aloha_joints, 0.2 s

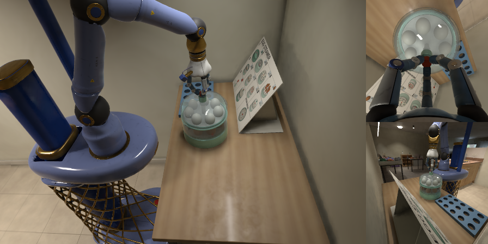R joints -4 16 32 110 -10 56 -77, 406 213 239, 0 0 -100, -47 88 0, 15, tips 0 -15 146, 12 7 146, -15 8 146. Torso joints 565. Base. Camera 518 -543 780, -20 72 -67, 98 15 -13
[-0.074, 0.283, 0.557, 1.924, -0.179, 0.979, -1.345, 0.10, 0.000, -0.015, 0.146, 0.012, 0.007, 0.146, -0.015, 0.008, 0.146, 0.565, 0.000, 0.000, 0.000]

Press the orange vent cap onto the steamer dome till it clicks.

[-0.074, 0.286, 0.556, 1.925, -0.181, 0.975, -1.344, 0.00, 0.000, 0.000, 0.138, -0.008, -0.003, 0.134, 0.006, -0.003, 0.133, 0.565, 0.000, 0.000, 0.000]
